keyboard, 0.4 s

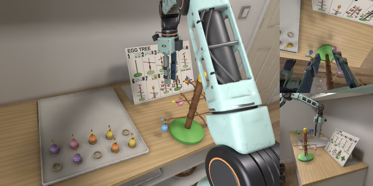R 168 431 759, 17 98 -12, 58 0 81, 44. Base. Camera 1424, 4 57 82, 100 -7 0

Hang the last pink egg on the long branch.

> a42 r18 s21 i3 q15 j6
